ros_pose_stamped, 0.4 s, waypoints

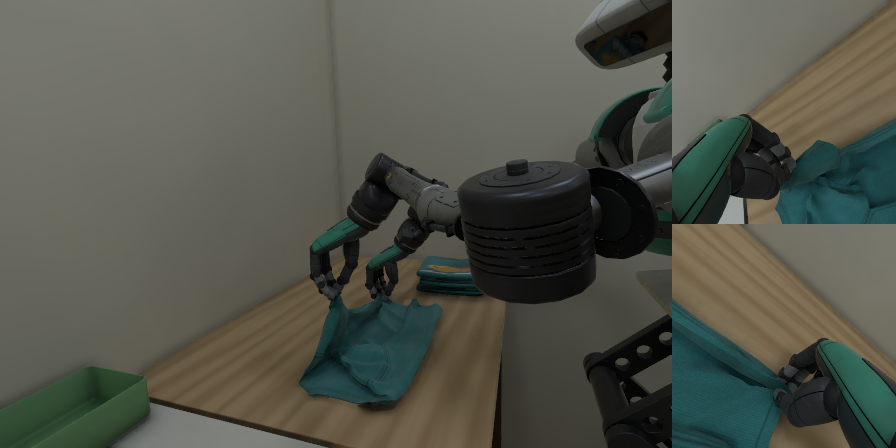R 568 -163 826, -2 0 -100, 100 -2 -2, 0, tips 17 46 121, 21 60 125, 4 57 124, -13 54 122, -28 56 109. L 559 123 938, 1 -1 -100, -100 -3 -1, 0, tips 15 -49 121, 21 -54 125, 4 -52 124, -13 -50 122, -28 -51 110. Base. Camera 269 765 1160, 40 -90 -15, -91 -40 -6
right_pose: {position: {x: 0.5683, y: -0.1633, z: 0.8261}, orientation: {x: -0.713, y: -0.701, z: 0.008, w: 0.008}}
right_gripper: {position: 0.0000}
right_thumb: {thumb_x: 0.0168, thumb_y: 0.0456, thumb_z: 0.1212}
right_index: {index_x: 0.0212, index_y: 0.0595, index_z: 0.1253}
right_middle: {middle_x: 0.0044, middle_y: 0.0573, middle_z: 0.1245}
right_ring: {ring_x: -0.0126, ring_y: 0.0538, ring_z: 0.1215}
right_little: {little_x: -0.0278, little_y: 0.0558, little_z: 0.1092}
left_pose: {position: {x: 0.5588, y: 0.1228, z: 0.9379}, orientation: {x: -0.716, y: 0.698, z: -0.004, w: 0.001}}
left_gripper: {position: 0.0000}
left_thumb: {thumb_x: 0.0147, thumb_y: -0.0493, thumb_z: 0.1207}
left_index: {index_x: 0.0213, index_y: -0.0539, index_z: 0.1245}
left_middle: {middle_x: 0.0036, middle_y: -0.0515, middle_z: 0.1236}
left_ring: {ring_x: -0.0126, ring_y: -0.0499, ring_z: 0.1219}
left_little: {little_x: -0.0276, little_y: -0.0513, little_z: 0.1096}
base: {forward: 0.0000, left: 0.0000, turn_left: 0.000}

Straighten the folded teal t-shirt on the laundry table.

right_pose: {position: {x: 0.5676, y: -0.1641, z: 0.8253}, orientation: {x: -0.713, y: -0.701, z: 0.008, w: 0.007}}
right_thumb: {thumb_x: 0.0176, thumb_y: 0.0563, thumb_z: 0.1168}
right_index: {index_x: 0.0200, index_y: 0.0484, index_z: 0.1210}
right_middle: {middle_x: 0.0038, middle_y: 0.0542, middle_z: 0.1232}
right_little: {little_x: -0.0277, little_y: 0.0564, little_z: 0.1092}
left_pose: {position: {x: 0.5318, y: 0.1242, z: 0.9203}, orientation: {x: -0.750, y: 0.661, z: -0.003, w: -0.001}}
left_thumb: {thumb_x: 0.0171, thumb_y: -0.0590, thumb_z: 0.1164}
left_index: {index_x: 0.0204, index_y: -0.0450, index_z: 0.1207}
left_middle: {middle_x: 0.0039, middle_y: -0.0491, middle_z: 0.1225}
left_little: {little_x: -0.0275, little_y: -0.0513, little_z: 0.1096}
base: {forward: -0.0001, left: -0.0001, turn_left: 0.000}
